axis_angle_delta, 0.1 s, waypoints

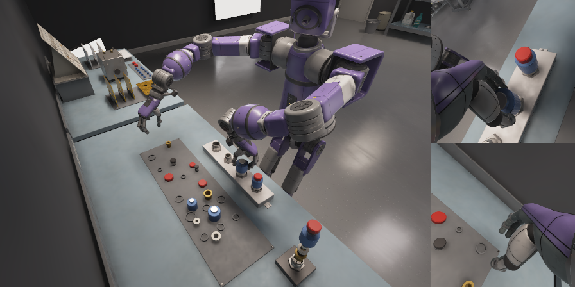R 591 -301 162, 0 0 -100, 98 17 0, 50, tips 15 14 124, 24 79 125, 6 79 125, -10 40 66. L 350 55 82, 20 -13 -97, 81 -54 24, 47, tips 15 -14 124, 24 -76 125, 6 -77 126, -10 -43 56. Base. Camera 814 573 789, -41 -64 -65, -83 55 -2

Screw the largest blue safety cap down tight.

right position: 0.0 0.0 0.0; rotation: 0.52 0.67 0.53 0.3; gripper: 5.0; thumb: 0.0 0.0 0.0; index: 0.0 0.0 0.0; middle: 0.0 0.0 0.0; ring: 0.0 0.0 0.0
left position: 0.0 -0.1 0.0; rotation: -0.01 -0.01 1.00 12.5; gripper: 5.2; thumb: 0.0 0.3 0.0; index: 0.0 -0.3 0.0; middle: 0.0 -0.3 0.0; ring: 0.0 0.0 0.0
base: -0.1 0.0 0.0
